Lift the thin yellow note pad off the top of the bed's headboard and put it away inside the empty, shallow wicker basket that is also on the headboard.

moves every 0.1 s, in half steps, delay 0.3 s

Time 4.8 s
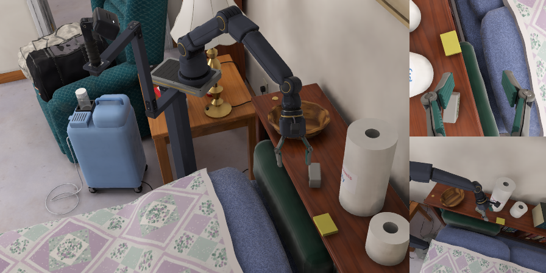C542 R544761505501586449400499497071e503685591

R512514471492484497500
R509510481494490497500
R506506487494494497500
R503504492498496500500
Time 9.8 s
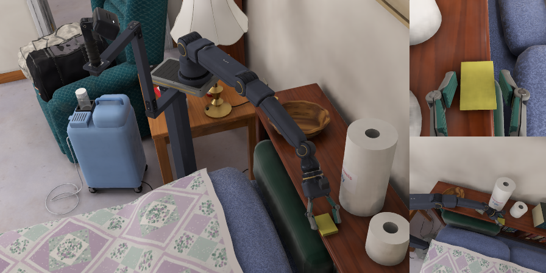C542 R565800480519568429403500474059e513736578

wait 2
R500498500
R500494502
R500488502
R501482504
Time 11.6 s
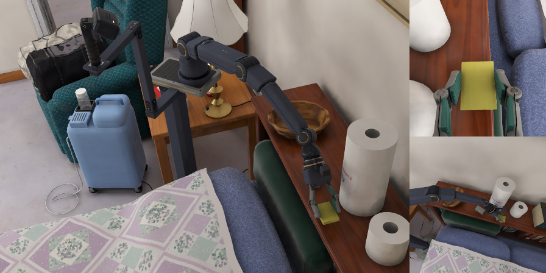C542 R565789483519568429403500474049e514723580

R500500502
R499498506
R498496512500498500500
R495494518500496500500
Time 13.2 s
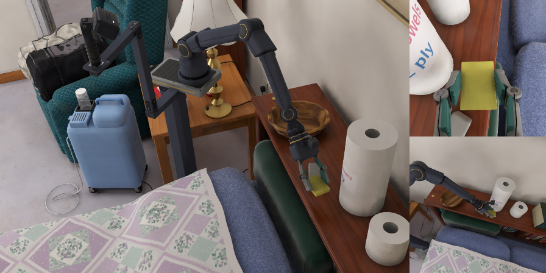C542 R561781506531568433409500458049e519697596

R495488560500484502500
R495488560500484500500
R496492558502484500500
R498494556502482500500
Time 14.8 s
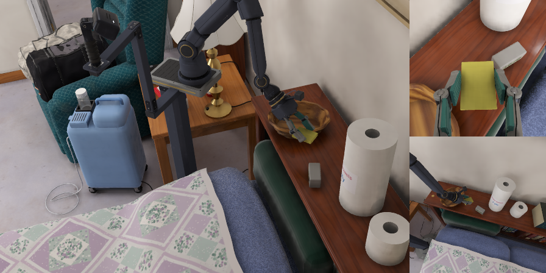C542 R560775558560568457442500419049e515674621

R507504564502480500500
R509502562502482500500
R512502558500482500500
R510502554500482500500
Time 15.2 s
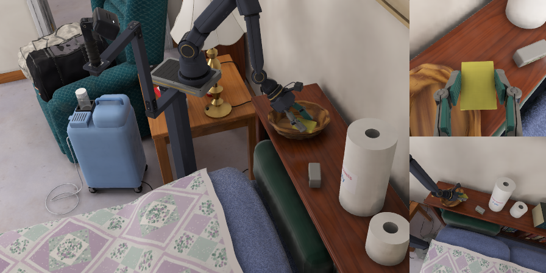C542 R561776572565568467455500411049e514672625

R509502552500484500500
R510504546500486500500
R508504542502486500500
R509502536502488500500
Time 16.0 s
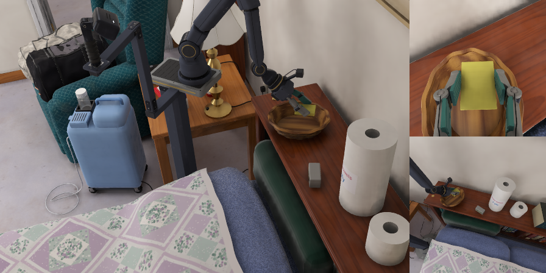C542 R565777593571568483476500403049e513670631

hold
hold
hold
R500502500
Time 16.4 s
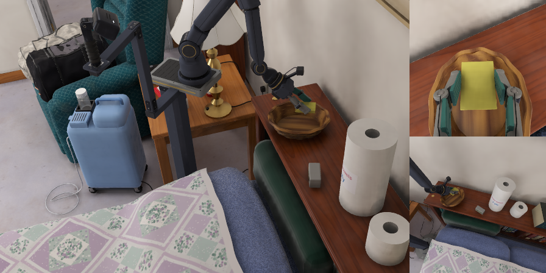C542 R566777596572568485480500402049e514670633

R502506500
R502510500
R500512498
R500516498
R500522498
R502524498
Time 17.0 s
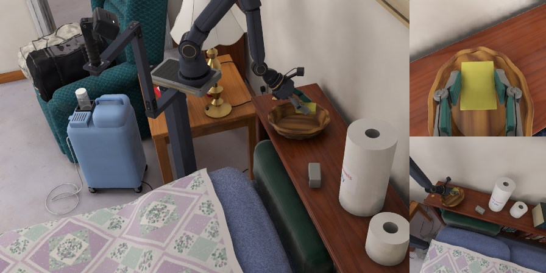C542 R566778596572568485480500402049e515671633

R502526498
R502526498
R505526497
R502528498
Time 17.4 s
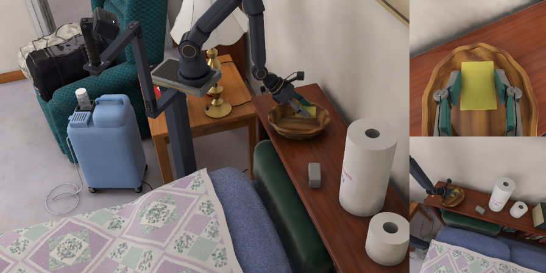C542 R567783596572568485480500402049e519675632

R500530500
R500528500
R500526500e516522490
R498524502
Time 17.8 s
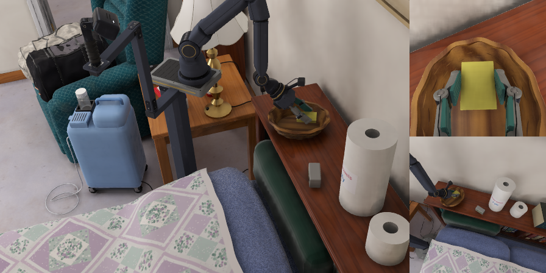C542 R567789595572568485480500402049e524680630

R500522502
R502518502
R500516502e515520508
R500510500
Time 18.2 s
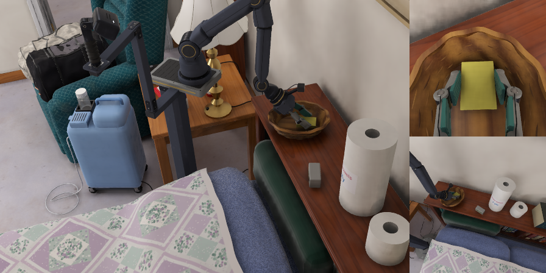C542 R567795595572568485480500402049e528686629

R498506500e510512514
hold
R500502500
hold
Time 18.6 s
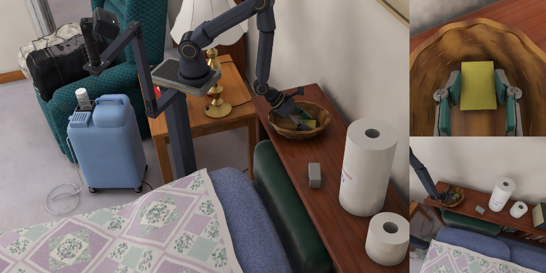C542 R567798596572568485480500402049e531689630

hold
hold
R502502500
hold
hold
R500502500500500500518
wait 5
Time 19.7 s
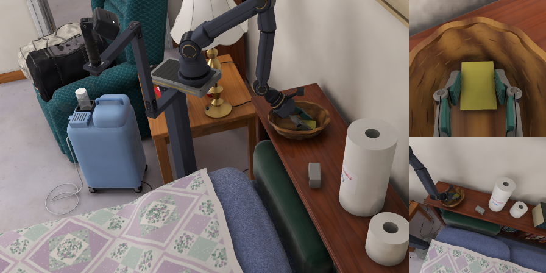C542 R567798596572568485480500402049e532690631

hold
hold
hold
hold
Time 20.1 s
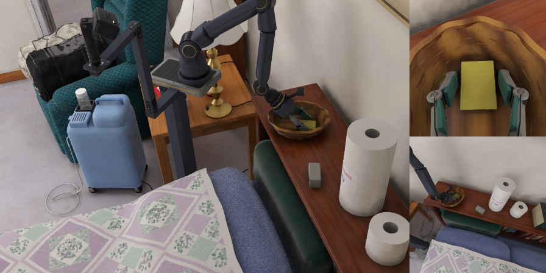C542 R567799596572568485480500402065e532690631

R500496500
R500492500
R500484500
R500476500
R500470500
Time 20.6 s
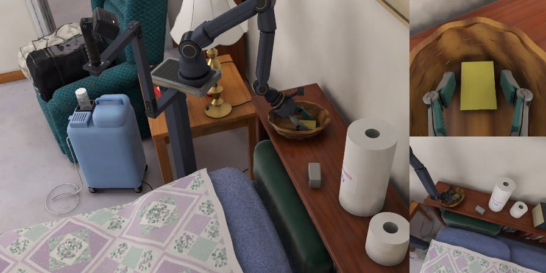C542 R567798596572568485480500402067e532690631

R500464500
R498458500
R496454499500500500529
R494454501
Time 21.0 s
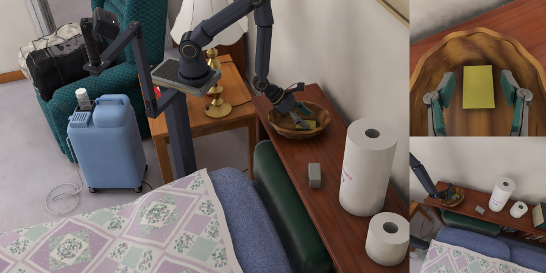C542 R567793596572568485480500402067e529685632

R493454503
R492452503
R488450502
R484450502
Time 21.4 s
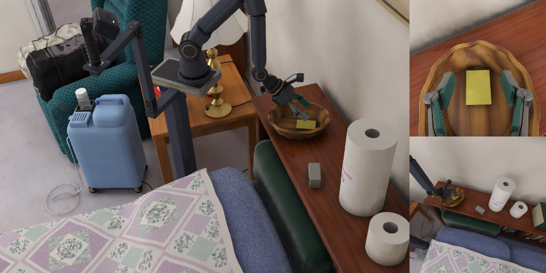C542 R566782596572568485480500402069e521676634

R481452503
R481454503
R481456503
R479458503
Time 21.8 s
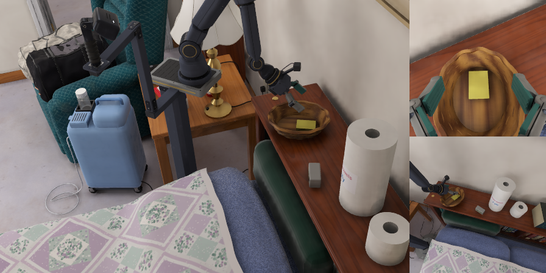C542 R563771596572568485479500402096e510667635

R477462505
R479468505
R483474504
R490482503
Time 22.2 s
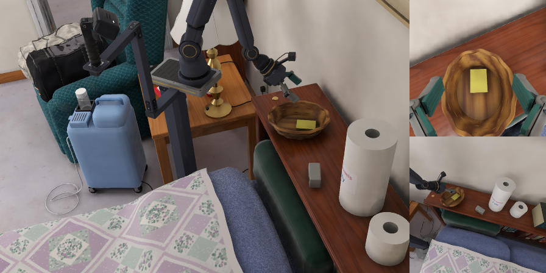C542 R558762597572568485480500402096e496659636

R494490501
R496496501
hold
hold
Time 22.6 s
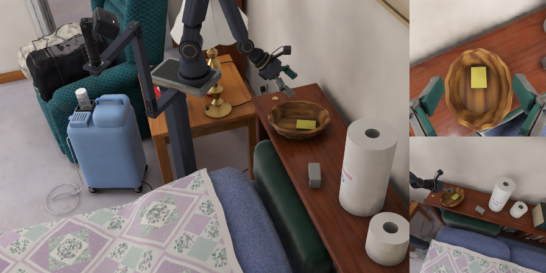C542 R555757598572568485480500402096e486656637

hold
hold
hold
hold
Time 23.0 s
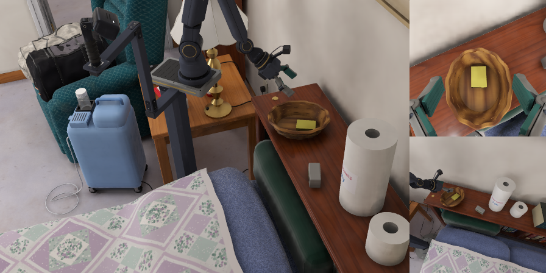C542 R555756598572568485480500402096e485656637

hold
hold
hold
hold
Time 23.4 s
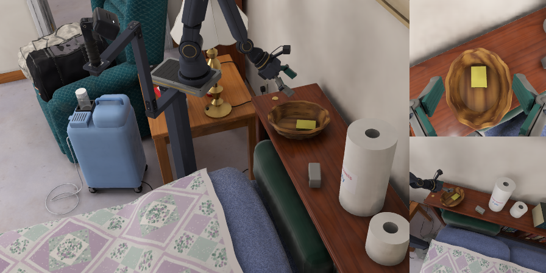C542 R555756598572568485480500402096e485656637

hold
hold
hold
hold
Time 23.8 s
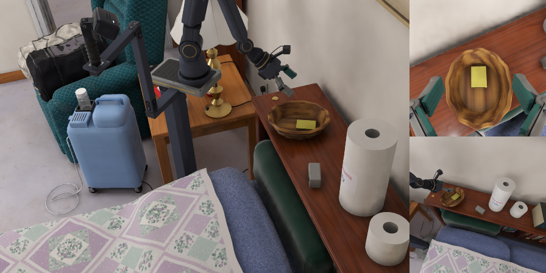C542 R555756598572568485480500402096e485656637

done
